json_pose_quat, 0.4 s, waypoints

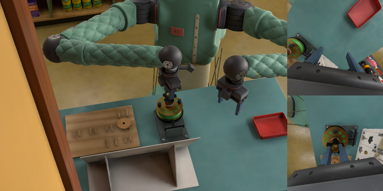R 624 -26 164, 0 0 -100, 84 55 0, 24. L 690 213 203, 0 0 -100, 62 79 0, 75. Camera 1808 105 1514, -65 -13 -75, -16 99 -4
{"right": {"position": [0.624, -0.026, 0.164], "rotation": [0.001, 0.475, 0.880, -0.002], "gripper": 0.024}, "left": {"position": [0.690, 0.213, 0.203], "rotation": [0.001, -0.326, -0.945, 0.002], "gripper": 0.075}}

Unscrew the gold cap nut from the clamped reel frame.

{"right": {"position": [0.624, -0.025, 0.167], "rotation": [0.001, 0.135, 0.991, -0.002], "gripper": 0.000}, "left": {"position": [0.689, 0.214, 0.203], "rotation": [0.001, -0.326, -0.945, 0.001]}}
